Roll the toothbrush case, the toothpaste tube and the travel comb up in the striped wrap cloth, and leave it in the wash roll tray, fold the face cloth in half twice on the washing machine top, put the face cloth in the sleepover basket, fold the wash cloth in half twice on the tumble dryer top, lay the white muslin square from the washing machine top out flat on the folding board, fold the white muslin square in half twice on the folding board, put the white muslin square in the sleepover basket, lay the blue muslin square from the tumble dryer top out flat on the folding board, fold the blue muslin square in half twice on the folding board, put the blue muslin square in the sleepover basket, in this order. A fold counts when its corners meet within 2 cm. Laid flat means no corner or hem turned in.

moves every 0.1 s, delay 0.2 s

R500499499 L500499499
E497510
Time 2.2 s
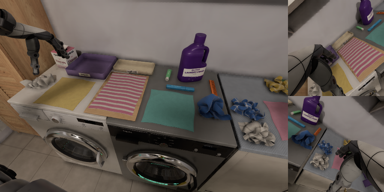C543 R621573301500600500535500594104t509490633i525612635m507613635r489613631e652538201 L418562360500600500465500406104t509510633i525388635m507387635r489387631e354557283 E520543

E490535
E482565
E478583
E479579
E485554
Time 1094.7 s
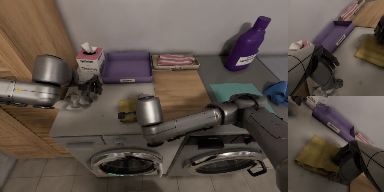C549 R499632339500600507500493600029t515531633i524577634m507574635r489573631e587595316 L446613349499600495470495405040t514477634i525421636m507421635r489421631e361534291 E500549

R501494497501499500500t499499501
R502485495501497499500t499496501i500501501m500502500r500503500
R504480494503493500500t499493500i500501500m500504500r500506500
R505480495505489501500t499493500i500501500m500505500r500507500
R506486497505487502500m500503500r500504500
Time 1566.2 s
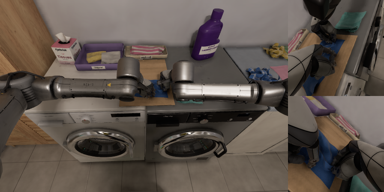C549 R527631376500600503481497598000t518547632i525562635m506560635r489557631e613574312 L500629355489598484444481419000t527415602i531381631m505456570r489459563e404577322 E500549

R500501495t498487502i500505500m500508501r500508499
R501501495t498489502i500503500m500504501r500506500
R501501495t498487502i500507501m501507501r500507500
R501501496t498490502i500505501r500504501
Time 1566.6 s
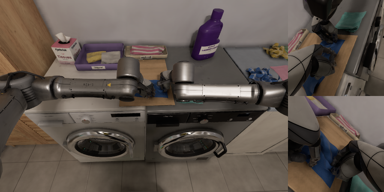C549 R527631375500600503481497598003t517543632i525562634m506563634r489562631e613575312 L500629355489598484444481419000t527415602i531381631m505456570r489459563e404577321 E500549

R501501496t498486502i500508501m501509501r500506500
R501501495i500505501m500505501r500502500 Li500501500
R501502495t498486501i500504500m500506500r500505500
R501502495i500500499m500502500r500502500
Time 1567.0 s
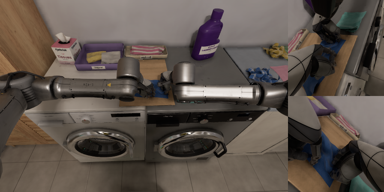C549 R527631374500600503481497598020t516534634i525570636m507570635r489569631e614575311 L500629355489598484444481419000t527415602i531381631m505456570r489459563e404577322 E500549

R501502495t498486501i500503500m500505500r500505500 Li499501500
R501502495t497485500i500506500m500505500r500507500
Rt497484500i500508500m500506500r500508500
Rt498486500i500505500
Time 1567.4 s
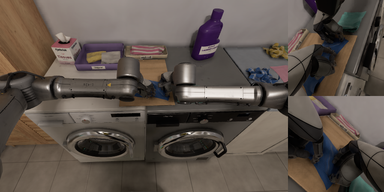C549 R527631372500600503481497598032t515526634i525573635m507575636r489573631e615575311 L500629355489598484444481419000t527415602i532381631m505456570r489459563e404577322 E500549

Rm500501500 Li498501501
Rt499494500
Rt500501500i500498500r500498500
Rt501509499i500496499m499498499r500495500
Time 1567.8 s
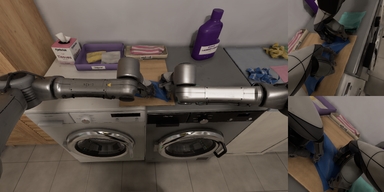C549 R527631372500600502482498598050t513514634i525580636m507581635r489581631e615575310 L500629355489598484444481420000t527415602i532381631m505456570r489459563e404577322 E500549

Rt501515499i500494499m499497499r500494500
Rt501517498i499494499m500496499
Rt501512499r500497500
Rt500505500i500497500m500497500r500496500
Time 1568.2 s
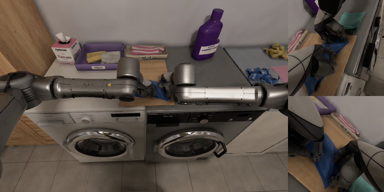C549 R527631372500600502481498598037t514523633i525575635m506578635r489576631e615575311 L500629355489598484444481419000t527415602i531381631m505456570r489459563e404577322 E500549

R499501500501500500500t499499500r500496500
Rm500497500r500496500
R499501499t499498501r500497500 L499500499
Rt499497501i500501500 L498496498
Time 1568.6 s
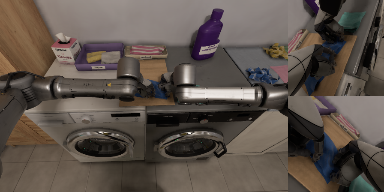C549 R527631372500600503482497598027t515530633i524572635m506575634r489571631e615575310 L500629355489598484444481419000t527415602i531381631m505456570r489459563e404577322 E500549

Rm500500501 L497490496
Rr500499500 L492484495
Rt499497501i500500501 L485482496i501500500
L476488501i501499500
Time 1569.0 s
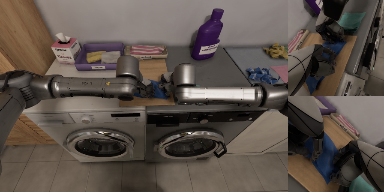C549 R527631372500600503482497598028t515529633i525572635m507573635r489569631e615575310 L499627354489598484444480419000t527415602i530382631m505456570r489459563e403576321 E500549

L468494505
Ri500499500m500499500r500499500 L464498507
L464499507
Rm500499500r500499500 L465499506
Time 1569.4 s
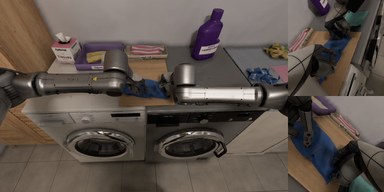C549 R527631372500600503482497598028t515529633i525572636m507573635r489568631e615575310 L488622355489598484444480419000t527415602i531381631m505456570r489459563e395572319 E500549

Rr500499500 L465498506
Rm500499500 L465498506
L466498506e478488485
Rt500498501 L478498503
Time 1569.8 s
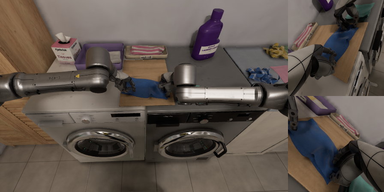C549 R527631372500600503482497598027t515529633i525572636m506572635r489567631e615575310 L473622358489598484444480419000t527415602i531381631m505456570r489459563e383569312 E500549

Ri500499500 L491499501
Rr500499500
Rm500499500
Rt500498500i500499500
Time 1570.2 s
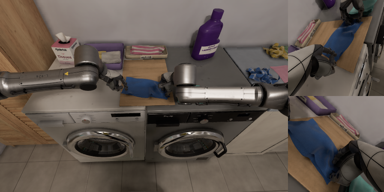C549 R528631372500600503481497598026t515529634i525571636m506572635r489567631e615575310 L465622360489598484444480419000t527415602i531381631m505456570r489459563e377565307 E500549

Rr500499500
hold
Rt500499501 L501500499
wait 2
Ri500499500m500499500
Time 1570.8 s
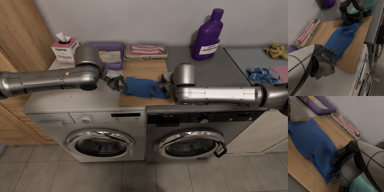C549 R527631372500600503482497598025t515529634i524570636m506571635r489565631e615575310 L465622359488598484444480419000t527415602i531381631m505456570r489459563e377565307 E500549

Rt500499500r500499500
L500501499
L500506499
L500509499
L500511499
L500509499
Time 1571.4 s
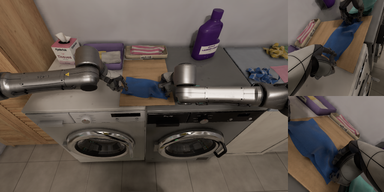C549 R527631372500600503482497598024t515530634i524569636m506570635r489564631e615575310 L465623359488598484444480419000t527415602i531381631m505456570r489459563e377566307 E500549

hold
hold
L501499499
hold
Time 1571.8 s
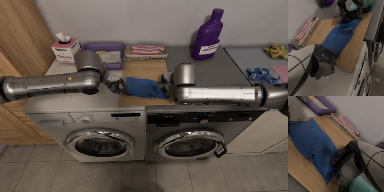C549 R527631372500600503482497598024t515530634i524569636m506570635r489564631e615575310 L465627359488598483444480419000t527415602i531381631m505456570r489459563e377569307 E500549

hold
L500501499
L500502499
L500503499
L500503499
L500502499
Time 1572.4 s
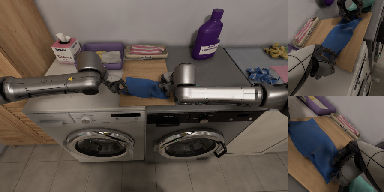C549 R527631372500600503482497598024t515530634i524569636m506570635r489564631e615575310 L465627359488598484444480419000t527415602i531381631m505456570r489459563e377569307 E500549

L500502499
L500502499
L500502499
L500502499
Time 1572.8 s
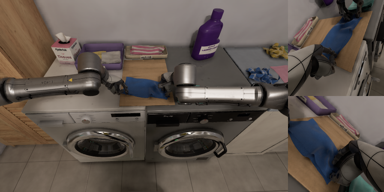C549 R527631372500600503482497598024t515530634i524569636m506570635r489564631e615575310 L465629359488598484444480419000t527415602i531381631m505456570r489459563e377570307 E500549

hold
L500500499i500501499
hold
hold
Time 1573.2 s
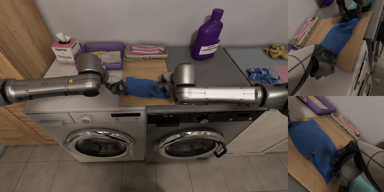C549 R528631372500600503482497598024t515530633i524569636m506570635r489564631e615575310 L465629360489598484444481419000t527415602i531381631m505456570r489459563e377570306 E500549

hold
R500501499501500500500
R500501498504500501500 Li501500501
R500500497508500501500
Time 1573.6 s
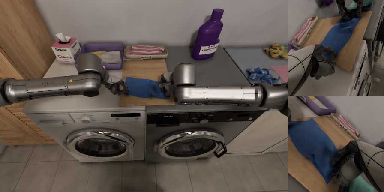C549 R527631372500600503482497598024t515530634i524569636m506570635r489564631e615575310 L465629359489598484444480419000t527415602i531381630m505456570r489459563e377570306 E500549

R502500498511500502500
R503500499511500502500i500503500m500503500r500509500
R504502501507500502500t499496501i500507500m500506500
R500500500498500500500t498491501i500510500m500509500r500513500 L500499499500500500500i500501500
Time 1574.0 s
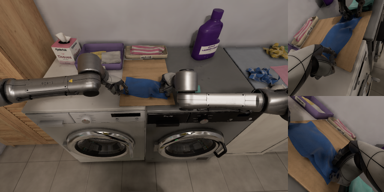C549 R528630372498599514482486597024t515529634i524569636m506570635r489564631e617578308 L465629359489598484444480419000t527415602i531381631m505456570r489459563e377570306 E500549

R499500499t498488501i500508500m500508500r500510500
Rt498488500 L500500500
Rt498490500
R500501498501500500500 Li499500500
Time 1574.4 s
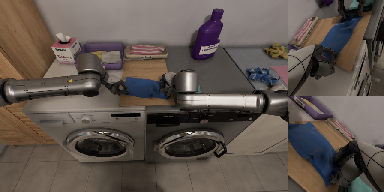C549 R528630372498599514482486597040t514524634i525580636m506580635r489579631e617579307 L465629359489598484444480419000t527415602i532382631m505456570r489459563e377570306 E500549

hold
Li499499500
R500501499
R502501500
R503501500t499497501
R504501501
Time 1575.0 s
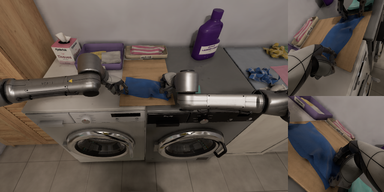C549 R528630372498599514482486597045t513519634i525580636m506581635r489581631e617579307 L465629359489598484444480419000t527415602i531381631m505456570r489459563e377570306 E500549

R504501501
R504501502t500499500
R505501502
R505500502t500501500 Li501501500
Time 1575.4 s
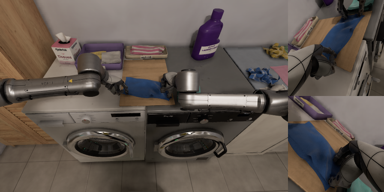C549 R529629372498599514482486597047t513518634i525580636m506581635r489581631e618578307 L465629359489598484444480419000t527415602i531381631m505456570r489459563e377570306 E500549

R505500502
R504500502t500502500
R504500502
Li500500501
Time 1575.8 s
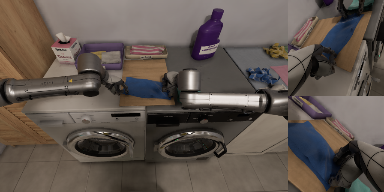C549 R530629373498599514482486597046t513518634i525580636m506581635r489581631e619578306 L465629359489598484444480419000t527415602i531382631m505456570r489459563e377570306 E500549

Rt500501500
Rt500501500 Li499500501
hold
Rt500501500 Li499500500
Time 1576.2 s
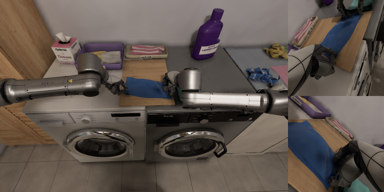C549 R531629374498599514482486597045t514520634i525580636m506581635r489581631e619577306 L465629359489598484444480419000t527415602i532381632m505456570r489459563e377570306 E500549

Li499499499
L499500500
Rt500501500 L497500500i500500499
L496500500
R500500499 L496500499i500501500
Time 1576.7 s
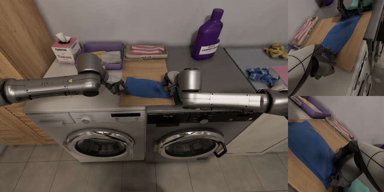C549 R531629374498599514482485597044t514521634i525580636m506581635r489581631e619578306 L465629360489598484444481419000t527415602i531380631m505456570r489459563e377570306 E500549

L497499500
L497499500i499502501
L497500500
L496500500
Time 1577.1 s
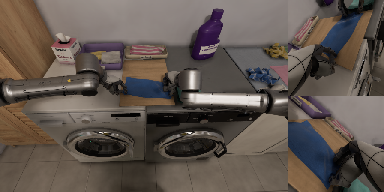C549 R531629374498599514482485597043t514521634i525580636m506581635r489581631e619578306 L464629360489598484444480419000t527415602i531381631m505456570r489459563e376570305 E500549

L496500500
L497500500
L498500499
L499500499
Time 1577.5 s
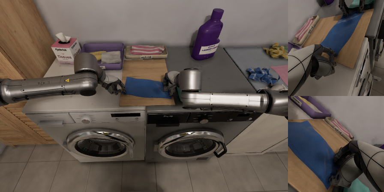C549 R531629374498599515482485597043t514521634i525580636m506581635r489581631e619578306 L462629360489598484444481419000t527415602i531381631m505456570r489459563e375569305 E500549

Rt500499500
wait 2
R500496499 L500499499
R500492499 L500497499
R500489500 L500496499
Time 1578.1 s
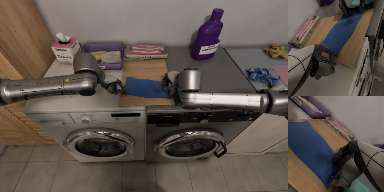C549 R531629374498599514482485597043t514521634i525580636m506581635r489581631e619578306 L462629360489598484444481419000t527415602i531381631m505456570r489459563e375569304 E500549

R500488500 L500495499
R502488500499498500500 L500495499
R504489500498497499500 L501495499i501499500
R505490501498496499500 L501495499
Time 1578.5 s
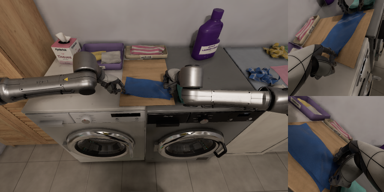C549 R531625374498599515481485597044t514521634i525580636m506581635r489581631e620576306 L462628360489598484444480419000t527415602i531382631m505456570r489459563e375569304 E500549

R505490501497496500500t500501500 L500495499
R506491502497496500500 L500495499
R505490502498496499500 L500495499
R505490502498496499500 L500494501
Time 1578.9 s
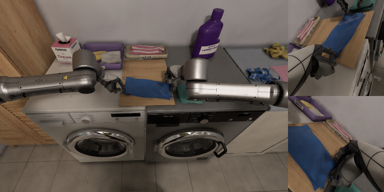C549 R534621375498599510476489596043t514521634i525580636m506581635r489581631e622571306 L462626360489598484444480419000t527415602i531381631m505456570r489459563e375568305 E500549

R505489501497496499500m500499500 L501492503501499499500
R506490501497496499500 L502487507502497499500
R505490502497496499500 L503483511503496498500
R506490502497496500500e501484502 L504482512503496498500
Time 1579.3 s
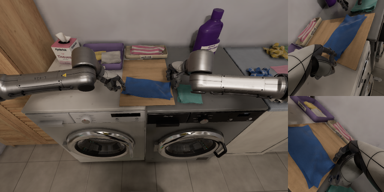C549 R536618376499600507470493595043t514522634i525580636m506580635r489581631e623565306 L462623361490598484445481419000t527415602i531381631m505456570r489459563e375566305 E500549

R506489502498496500500i500499500r500499500 L504482512504496498500
R505490501498496499500 L504482512504496498500
R505491501497496499500 L503483512503496498500
R503493501498497500500 L502489508502497499500
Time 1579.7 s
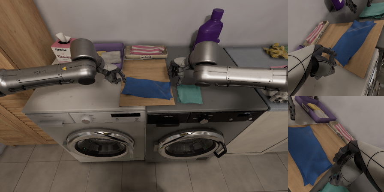C549 R538614377499600503464497593042t514522634i524580636m506580635r489580631e625559306 L464616367493599489450487415000t527415602i531381631m505456570r489459563e376565307 E500549

hold
L500499499
hold
hold
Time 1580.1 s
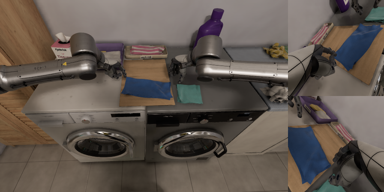C549 R539612377500600501461499592042t514522634i524579636m506580635r489580631e625555306 L465612370495599491452489413000t527415602i531381631m505456570r489459563e377563308 E500549

hold
R497505495502498501500 L507503491499502501500
R494511491504495502500 L515507483498504501500
R493513489506494502500 L519509480497504502500
R493513489506494503500 L520509480497504502500
R493513490505494503500 L520509480497504502500
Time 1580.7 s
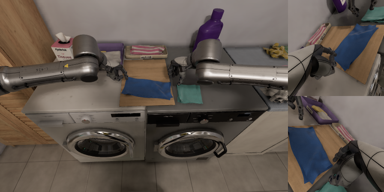C549 R538614376498600503458496591042t514522634i524579636m506580635r489580631e626558305 L468614367494599489450488414000t527415602i531381631m505456570r489459563e378564309 E500549

R493514490505494503500 L519509481497504502500
R493514491505495503500 L518510482497504501500
R494514491505495503500t500501500i500499500m500499500r500499500 L518513484498503501500
R495515492505496503500t500505500i500497500 L518516487
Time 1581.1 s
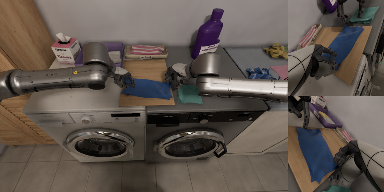C549 R535620372494599511451488586042t514522634i524579636m506580635r489580631e628565301 L476618359490598486446482418000t527415602i531381631m505456570r489459563e383568312 E500549

R495515493505496503500t500501500i500499500 L517516490499500500500e514512506
R497509495 L510510494e508506504
R499503497501499501500 L503503498
hold
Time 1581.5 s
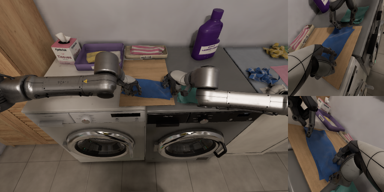C549 R532626370489598518446479581038t514524634i524577636m506579635r489579631e629574297 L483625353489598483444480420000t527415602i531381631m505456570r489459563e389573315 E500549

hold
hold
hold
R500501500 L500502499
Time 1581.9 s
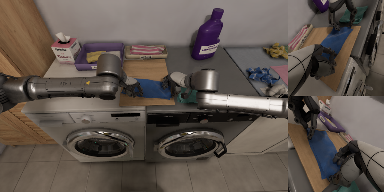C549 R532627369488598518445478581040t514523634i525578636m506579635r489579631e629575296 L484626353489598483444480420000t527415602i531381631m505456570r489459563e389573315 E500549

R499503501 L500504499
R499504501 L500506499
R499504500 L500505499
hold
L500500499
